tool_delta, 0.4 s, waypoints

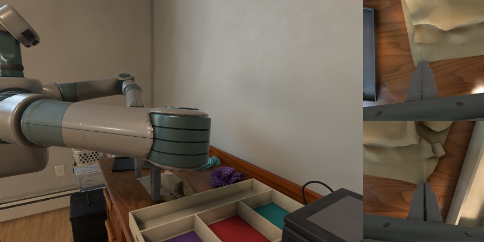R -84 390 671, 0 100 -1, 49 0 -87, 2. L -179 391 845, 0 100 0, 49 0 -87, 0. Base. Camera 423, 0 18 98, 100 -2 0

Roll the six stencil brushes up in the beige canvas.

R500500500500500500501 L505503518500500500536
